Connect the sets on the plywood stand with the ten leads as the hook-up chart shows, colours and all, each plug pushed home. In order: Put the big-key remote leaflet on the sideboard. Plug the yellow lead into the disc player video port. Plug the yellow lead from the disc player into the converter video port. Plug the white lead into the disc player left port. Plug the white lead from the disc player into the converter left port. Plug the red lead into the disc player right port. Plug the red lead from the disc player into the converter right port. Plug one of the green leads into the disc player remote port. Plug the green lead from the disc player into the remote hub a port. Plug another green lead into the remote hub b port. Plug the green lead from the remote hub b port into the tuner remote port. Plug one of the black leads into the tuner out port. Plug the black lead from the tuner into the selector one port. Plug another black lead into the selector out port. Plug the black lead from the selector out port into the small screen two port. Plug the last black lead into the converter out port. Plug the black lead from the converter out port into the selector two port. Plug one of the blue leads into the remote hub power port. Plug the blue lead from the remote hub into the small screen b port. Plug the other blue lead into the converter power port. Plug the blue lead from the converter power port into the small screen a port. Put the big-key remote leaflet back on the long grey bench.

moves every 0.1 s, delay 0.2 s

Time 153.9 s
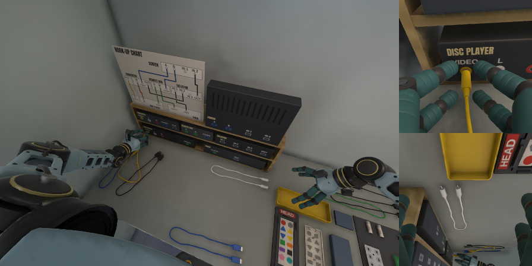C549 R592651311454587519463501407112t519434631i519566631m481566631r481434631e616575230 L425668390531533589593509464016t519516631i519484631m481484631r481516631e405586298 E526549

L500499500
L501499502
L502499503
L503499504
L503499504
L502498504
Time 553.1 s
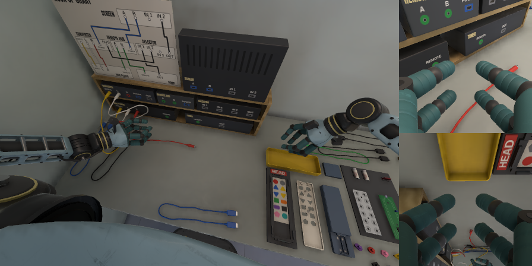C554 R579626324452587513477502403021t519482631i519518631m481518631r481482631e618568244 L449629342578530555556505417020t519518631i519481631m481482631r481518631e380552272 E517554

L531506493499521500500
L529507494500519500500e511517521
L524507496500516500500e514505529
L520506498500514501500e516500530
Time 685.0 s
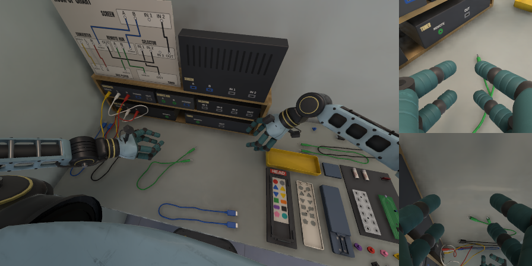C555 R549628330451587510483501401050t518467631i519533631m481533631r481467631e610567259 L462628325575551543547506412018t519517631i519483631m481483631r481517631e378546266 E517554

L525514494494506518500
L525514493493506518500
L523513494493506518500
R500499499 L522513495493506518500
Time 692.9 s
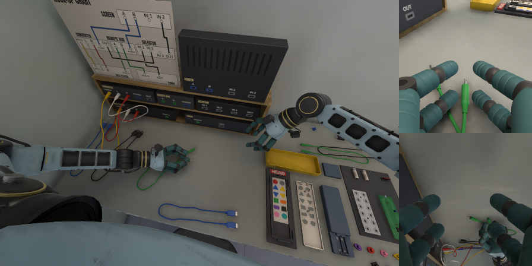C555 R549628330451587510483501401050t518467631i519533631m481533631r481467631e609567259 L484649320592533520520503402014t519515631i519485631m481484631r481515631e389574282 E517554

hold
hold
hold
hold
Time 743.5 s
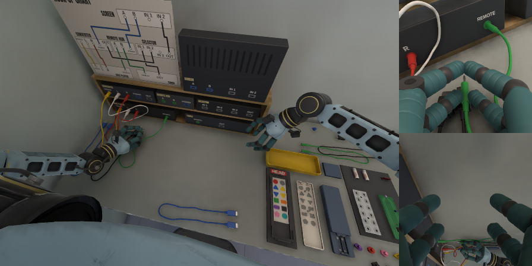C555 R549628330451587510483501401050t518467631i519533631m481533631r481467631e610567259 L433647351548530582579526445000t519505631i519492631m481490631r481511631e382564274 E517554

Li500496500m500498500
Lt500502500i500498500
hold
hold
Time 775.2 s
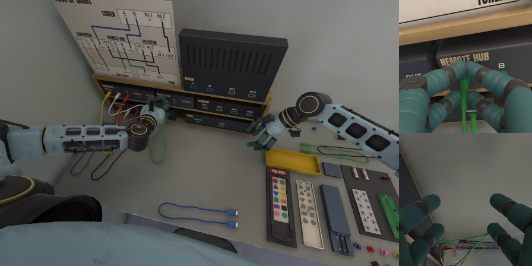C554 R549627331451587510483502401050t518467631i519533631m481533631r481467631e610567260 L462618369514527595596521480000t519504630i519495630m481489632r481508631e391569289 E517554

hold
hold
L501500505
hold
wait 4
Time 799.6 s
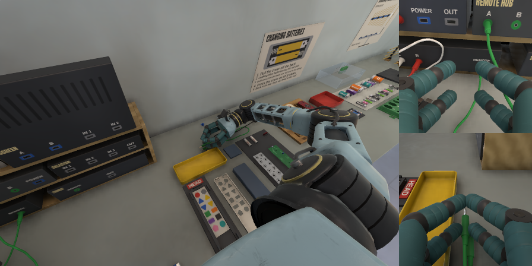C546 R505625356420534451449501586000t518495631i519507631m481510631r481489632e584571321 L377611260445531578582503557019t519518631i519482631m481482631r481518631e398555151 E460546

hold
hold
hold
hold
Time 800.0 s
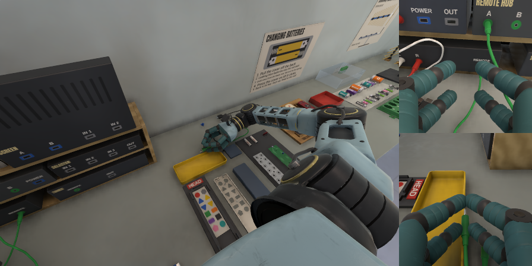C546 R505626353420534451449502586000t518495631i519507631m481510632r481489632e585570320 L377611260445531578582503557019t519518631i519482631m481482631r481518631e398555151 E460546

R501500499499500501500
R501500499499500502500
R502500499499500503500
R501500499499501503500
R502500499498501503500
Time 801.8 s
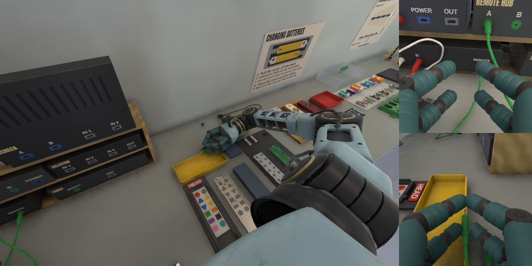C546 R506626353417527451449501586000t518495631i519507631m481510632r481489632e585573319 L377611260445531577582503557019t519518631i519482631m481482631r481518631e398555151 E460546

hold
R501501499e500506497
Ri500496498e501507497
R500501499
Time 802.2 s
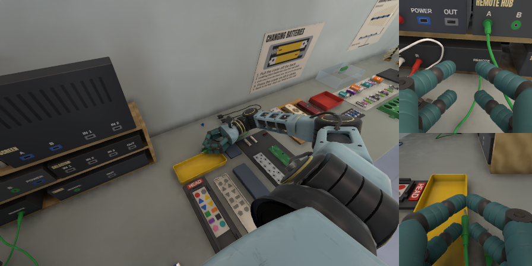C546 R506627353417527451449501586000t518494631i519507631m481510632r481489632e585575319 L377611260445531578582503557019t519518631i519482631m481482631r481518631e398555151 E460546

hold
R500499499
hold
hold
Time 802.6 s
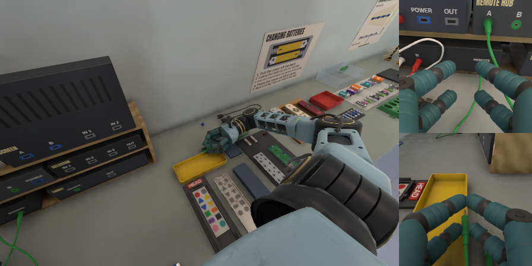C546 R506627353417527451449501586000t518495631i519507631m481510631r481489632e585576318 L377611260445531577582503557019t519518631i519482631m481482631r481518631e398555151 E460546

hold
Ri500495498
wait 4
R499500499m500493498
R499500500r500506498
Ri500496499
R500500499e500505498
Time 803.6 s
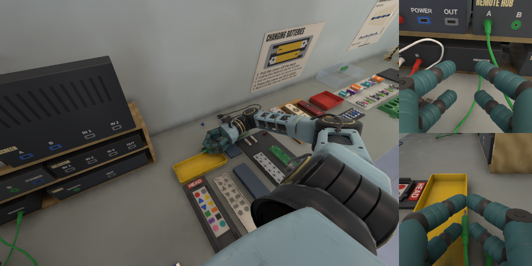C546 R506627353417527451449501586000t518495631i519507631m481511632r481489632e585576318 L377611260445531578582503557019t519518631i519482631m481482631r481518631e398555151 E460546

Re500506497
R500501499t500502499i500496498
R500501499
R500501498e499507497
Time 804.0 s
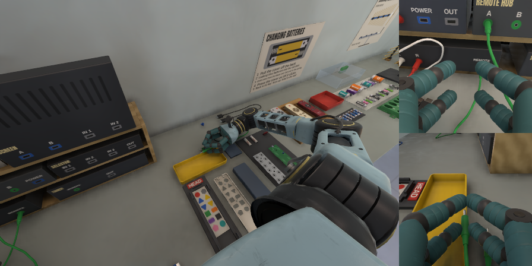C546 R506627353417527451449501586000t518495631i519508631m481510632r481489632e585577318 L377611260445531578582503557019t519518631i519482631m481482631r481518631e398555151 E460546

R500501498m500494498e500507496
Re500508496
hold
hold
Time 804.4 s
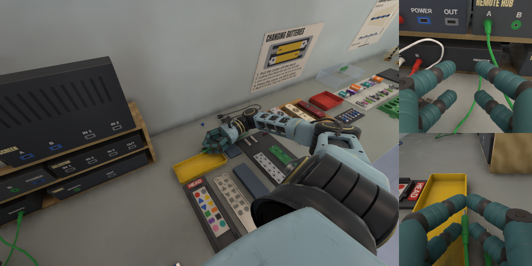C546 R506627353417527451449501586000t518494631i519507631m481510632r481489632e585579316 L377611260445531578582503557019t519518631i519482631m481482631r481518631e398555151 E460546

hold
hold
hold
hold
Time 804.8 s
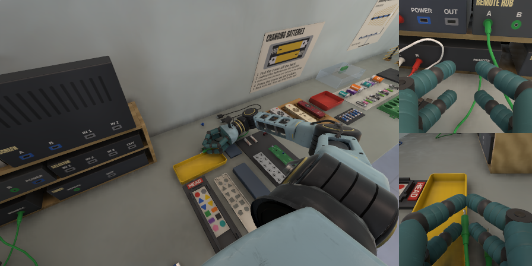C546 R505627353417527451449501586000t518494631i519507631m481511632r481489632e585580316 L377611260445531578582503557019t519518631i519482631m481482631r481518631e398555151 E460546

hold
Rt500504499i500494498m500492497r500508497
Rt500507497i500489495m500486494r500514494
Rt500511494i500483491m500480490r500520490
Ri500483491
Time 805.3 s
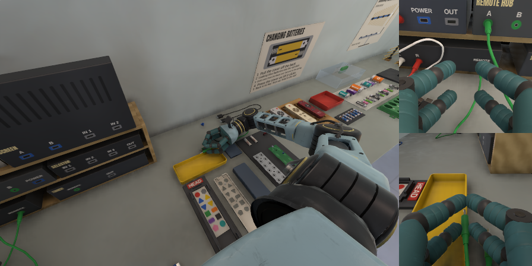C546 R505627353417526451449501586000t518495631i519507631m481510632r481489632e585580316 L377611260445531578582503557019t519518631i519482631m481482631r481518631e398555151 E460546

hold
hold
hold
hold
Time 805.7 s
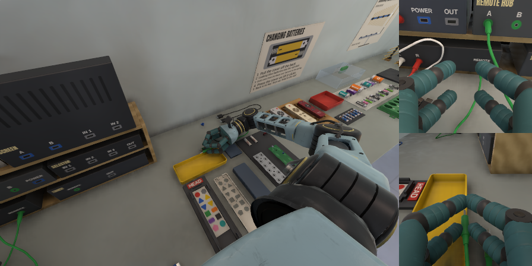C546 R505627353417526451449501586000t518496630i519507630m481510632r481490631e585580316 L377611260445531578582503557019t519518631i519482631m481482631r481518631e398555151 E460546

hold
hold
hold
hold
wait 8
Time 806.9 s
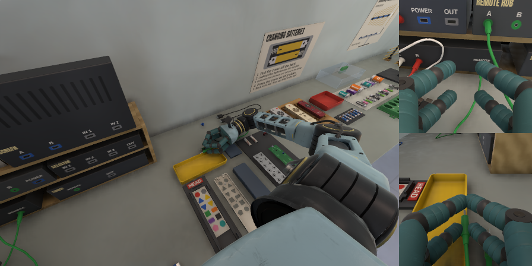C546 R505627353417526451449501586000t518496630i519507630m481510632r481490631e585580316 L377611260445531578582503557019t519518631i519482631m481482631r481518631e398555151 E460546

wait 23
R499493502e500501499
R497485505e500502499
R494473508500501500500e500501499
R492463509e500502498
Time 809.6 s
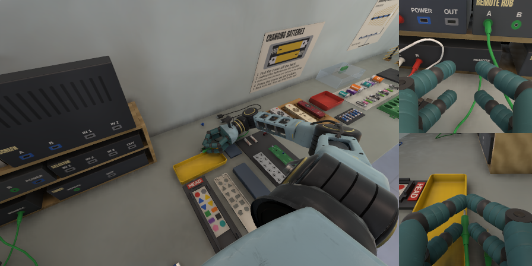C546 R505626353417527451449501586000t518496630i519506630m481510632r481490631e585580316 L377611260445531578582503557019t519518631i519482631m481482631r481518631e398555151 E460546

R491455510499501500500e500500499
R491451510499502501500e500501500
R490450509499502502500e500500501
R489450507499502503500e499502500
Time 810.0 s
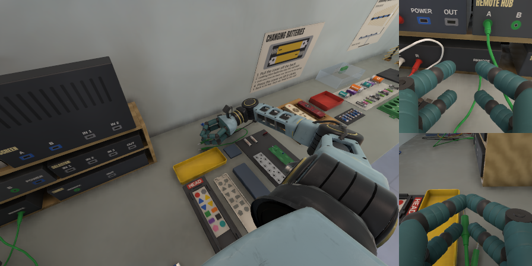C546 R502613357417527451450502587000t518496630i519506630m481510632r481490631e585580316 L377611260445531578582503557019t519518631i519482631m481482631r481518631e398555151 E460546

R489450504498502504500e498503500
R489450503498502504500
R490450502498503503500
R491449502498503503500e496500503
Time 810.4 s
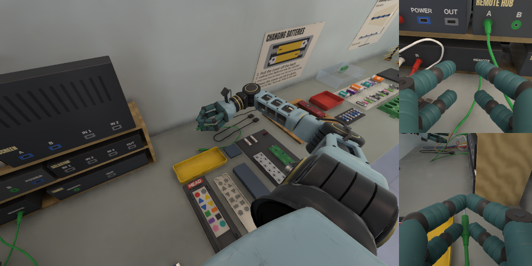C546 R499599359415524453452502588000t518496630i519506630m481510632r481490631e585580316 L377611260445531577582503557019t519518631i519482631m481482631r481518631e398555151 E460546

R494450502498503504500
R496451501498503505500
R496452499498504506500e497504501
R497451499498504506500e496505501
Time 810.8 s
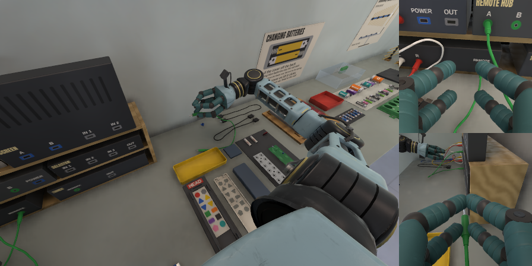C546 R496582360413520455455502589000t518496630i519506630m481510632r481490631e585580317 L377611260445531578582503557019t519518631i519482631m481482631r481518631e398555151 E460546

R496449498498504506500e497502502
R496448497498504506500
R496447496498504506500e495500505
R496448496498504506500e493500506
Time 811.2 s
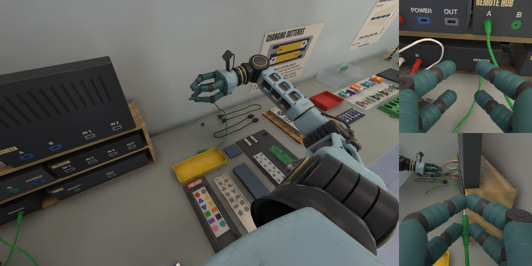C546 R495565360410513459459501591000t518496630i519506630m481510632r481490631e584580317 L377611260445531577582503557019t519518631i519482631m481482631r481518631e398555151 E460546

R496449496498504506500
R496451497498504506500
R497458498498503505500
R498467498498503504500
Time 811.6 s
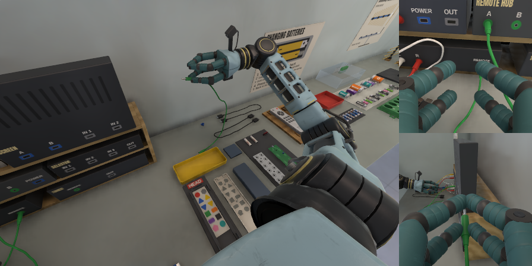C546 R493551360408508462462501593000t518496630i519506630m481510632r481490631e583579319 L377611260445531578582503557019t519518631i519482631m481482631r481518631e398555151 E460546

R500479499e496499504
hold
R501495499
hold
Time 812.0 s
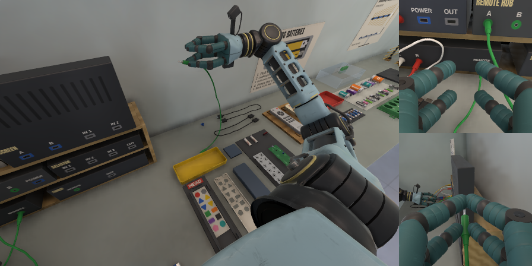C546 R493540360406504465465501594000t518496630i519506630m481510632r481490631e582577321 L377611260445531578582503557019t519518631i519482631m481482631r481518631e398555151 E460546

hold
hold
hold
hold
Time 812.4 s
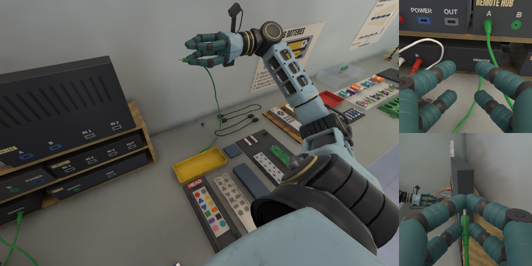C546 R493540360406503465465502594000t518496630i519506630m481510632r481490631e581577321 L377611260445531578582503557019t519518631i519482631m481482631r481518631e398555151 E460546

hold
hold
hold
hold
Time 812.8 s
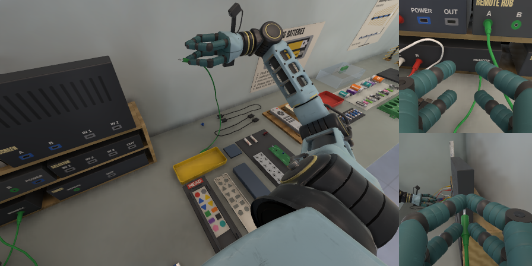C546 R493540360406503465465501594000t518496630i519506630m481510632r481490631e581577321 L377611260445531578582503557019t519518631i519482631m481482631r481518631e398555150 E460546

R500493499500500501500
R499485499t500509496i500485493m500482492r500517492
R499474499500501502500t500508496i500486493m500484492r500516492e492495507
R499464498500502503500i500487494m500484493r500515493e490494509
R499459497499502504500t500507497i500488494m500485493
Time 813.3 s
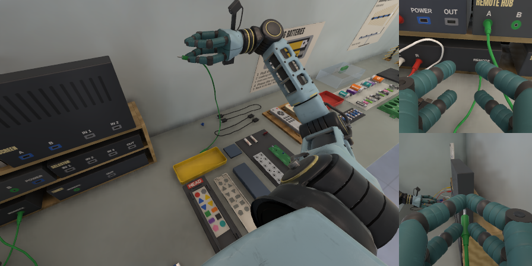C546 R492537360406503465465501594000t518496630i519507631m481510632r481490631e581577321 L377611260445531578582503557019t519518631i519482631m481482631r481518631e398555150 E460546

R498458496499502504500r500514494
R498457495499502504500i500489495m500486494
R497457495499502504500
R497456495499503504500
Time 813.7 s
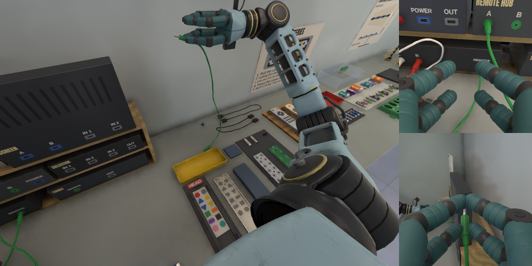C546 R492523359406499467467501594000t518495630i519507631m481510632r481490631e578573325 L377611260445531578582503557019t519518631i519482631m481482631r481518631e398555151 E460546

R497455496499503504500r500513494
R498451495499503504500
R499448494499502504500t500507497
R499449492500502504500m500487494
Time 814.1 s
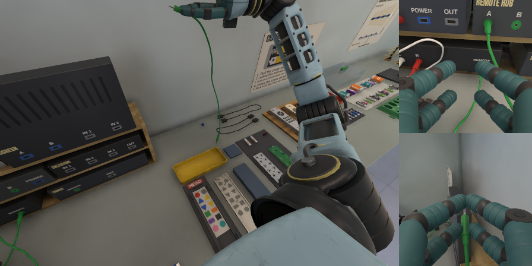C546 R491511358405495469469501595000t518495630i519507631m481510632r481490631e576568327 L377611260445531577582503557019t519518631i519482631m481482631r481518631e398555151 E460546

R499453491500503503500
R498466487
R496478483499502502500
R493489475499502502500e510498495
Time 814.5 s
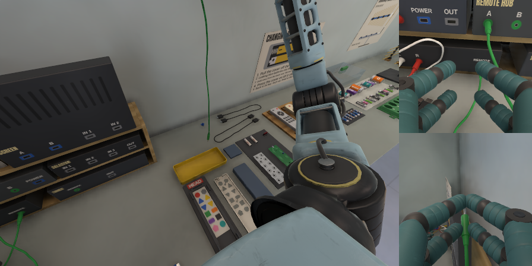C546 R490495356404493472472500596000t518495631i519507631m481510632r481490631e572561331 L377611260445531577582503557019t519518631i519482631m481482631r481518631e398555151 E460546

R490495467
R486498459500502501500
R482499453
R479500451
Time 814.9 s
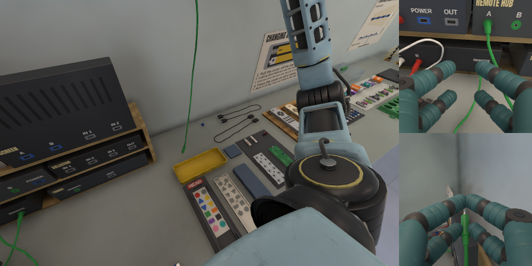C546 R487492347404491474474501597000t518495631i519507631m481510632r481490631e575559330 L377612260445531578582503557019t519518631i519482631m481482631r481518631e398555151 E460546

R476500452500501500500
R474501458500501500500
R471500464
R469500470501501500500
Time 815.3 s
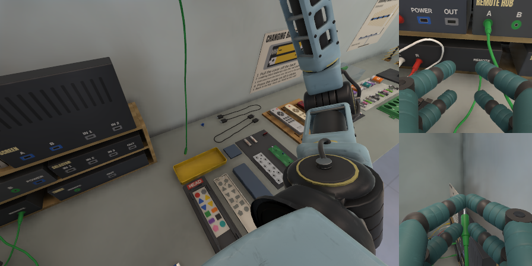C546 R480492334403491476476501597000t518495631i519507631m481510632r481490631e577559328 L377612260445531578582503557019t519518631i519482631m481482631r481518631e398555151 E460546

R466500472
R465500474500502500500
R465500475
R464500475500502501500
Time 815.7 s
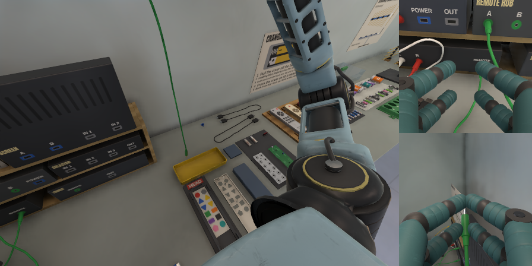C546 R470492324403491477477500597000t518495631i519507631m481510632r481490631e574557330 L377612260445531577582503557019t519518631i519482631m481482631r481518631e398555151 E460546

R463501476
R462502476
R462502477500502500500
R462502477
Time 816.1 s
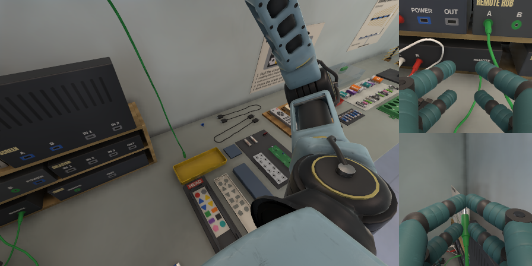C546 R458492317403491479479501598000t518495631i519507631m481510632r481490631e566554334 L377612260445531577582503557019t519518631i519482631m481482631r481518631e398555151 E460546

R462502477500502500500e468487507
R466501479e470487505
R472499483r500513495
R482499488501501500500
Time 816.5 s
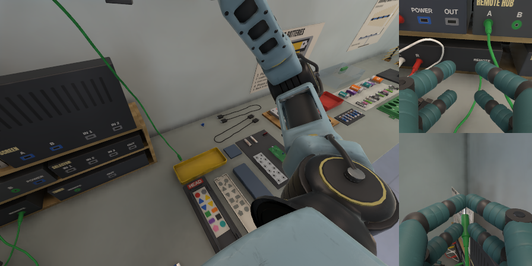C546 R445493309402491481480501598000t518495631i519507631m481510632r481490631e553550337 L377612260445531577582503557019t519518631i519482631m481482631r481518631e398555151 E460546

hold
hold
hold
hold
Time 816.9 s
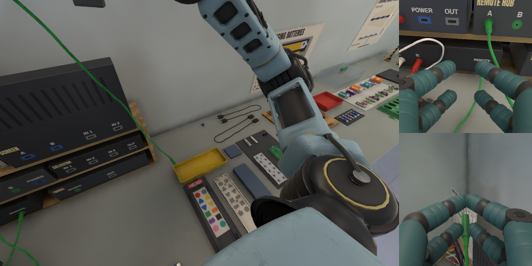C546 R440493307402491481481500598000t518495631i519507631m481510632r481490631e549548338 L377612260445531578582503557019t519518631i519482631m481482631r481518631e398555151 E460546

hold
hold
hold
hold
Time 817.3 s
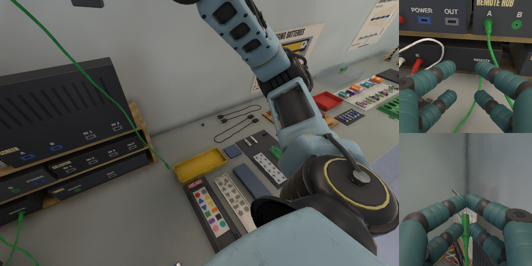C546 R440493306402491481481500598000t518495631i519507631m481510632r481490631e549548338 L377612260445531578582503557019t519518631i519482631m481482631r481518631e398555151 E460546

hold
hold
hold
hold
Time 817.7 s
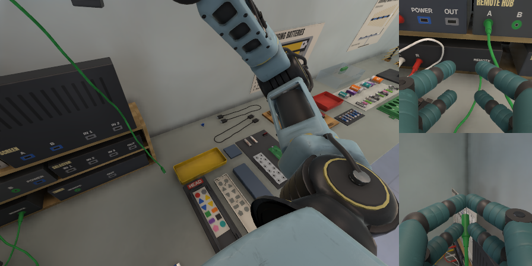C546 R440493306402491481481500598000t518495631i519507631m481510632r481490631e549548338 L377612260445531578582503557019t519518631i519482631m481482631r481518631e398555151 E460546

hold
hold
hold
hold
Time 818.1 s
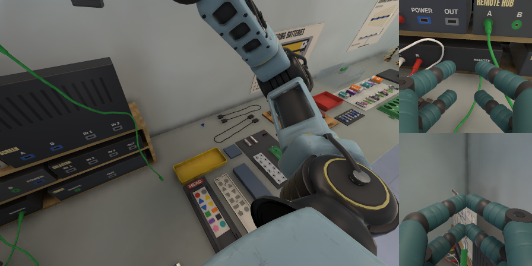C546 R440493306402491481481500598000t518495631i519507631m481506630r481494630e549548338 L377612260445531578582503557019t519518631i519482631m481482631r481518631e398555151 E460546

hold
hold
hold
hold
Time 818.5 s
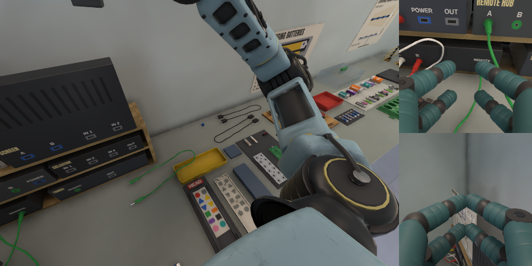C546 R440493306402491481481500598000t518495631i519507631m481506630r481494630e549548338 L377612260445531578582503557019t519518631i519482631m481482631r481518631e398555151 E460546

hold
hold
hold
hold
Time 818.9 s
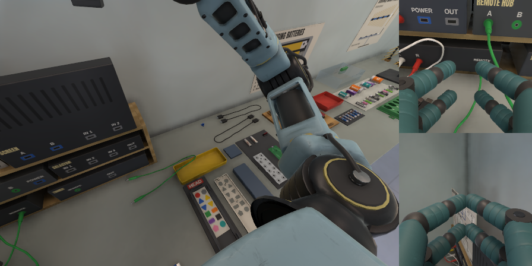C546 R440493306402491481481500598000t518495631i519507631m481506630r481494630e549548338 L377612260445531578582503557019t519518631i519482631m481482631r481518631e398555151 E460546

R495505498
R487511497500500499500t500506497i500490495m500492496r500507496
R478521494500500497500i500491496m500493497r500507497
R471529490500501496500t500505497i500492496r500506497
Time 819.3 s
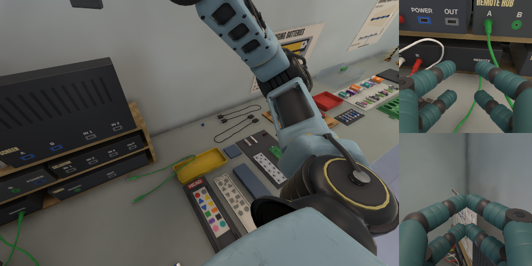C546 R438494306402491481481500598000t518495631i519507631m481506630r481494630e548548338 L377612260445531578582503557019t519518631i519482631m481482631r481518631e398555151 E460546

R471534486500501495500t500505498i500492497m500494498
R474537481501501495500r500505498
R480538475501502495500i500493497
R485539469501502495500m500494497
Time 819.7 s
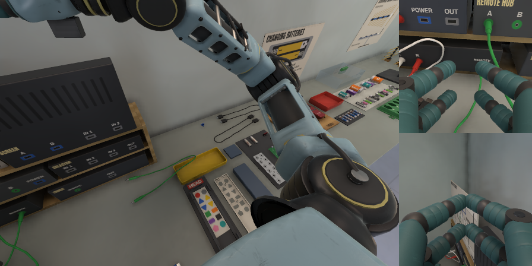C546 R430503303402496482482501598000t518495630i519507631m481506630r481494630e543550338 L377612260445531577582503557019t519518631i519482631m481482631r481518631e398555151 E460546

R489539466501502495500e480509499
R493540465500502495500e480510498
R494541464500502495500e479512497 Le501502499
R494542465500502495500m500495498e477514496
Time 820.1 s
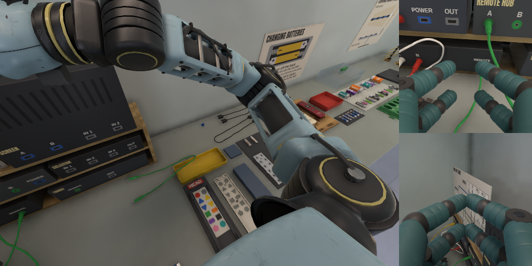C546 R425516294401501484484501599000t518495631i519507631m481506630r481493630e536553338 L377612260445531577582503557019t519518631i519482631m481482631r481518631e398555151 E460546

R491542467501503495500
R489544471501504495500
R485545474500506495500t500504498
R483546475500507495500
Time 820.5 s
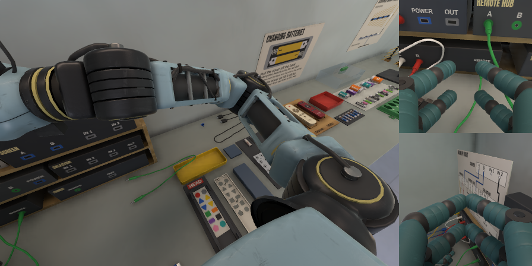C546 R422530284401507487487501599000t518495631i519507631m481506630r481494630e529557337 L377612260445531578582503557019t519518631i519482631m481482631r481518631e398555151 E460546

R482546475500508495500e461529481
R483547475500508495500e461539475
R485548478500509495500e466545472
R487549481500509495500e473548469
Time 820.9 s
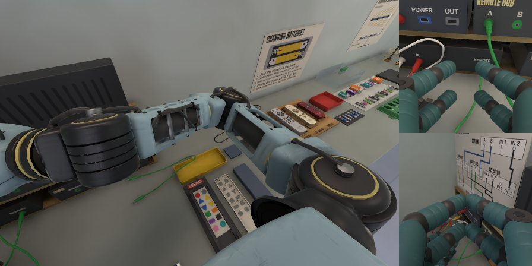C546 R416545276401512495495501600000t518495631i519507631m481506630r481494630e518565333 L377612260445531577582503557019t519518631i519482631m481482631r481518631e398555151 E460546

R491551486500509495500e483547470
R495552491500509495500
R498553496499511496500e499543473
R500552500499513496500e502542473
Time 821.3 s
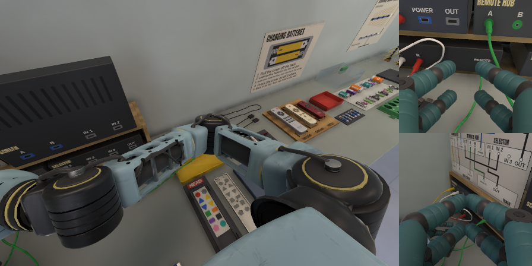C546 R412563271402519505506501600000t518495631i519507631m481506630r481494630e508582322 L378611260445531577582503557019t519518631i519482631m481482631r481518631e399555151 E460546

R501553502499514496500e506545468
R501553504499514496500e508540469
R501553504499514496500e509536469
R500554505499515495500e510534468
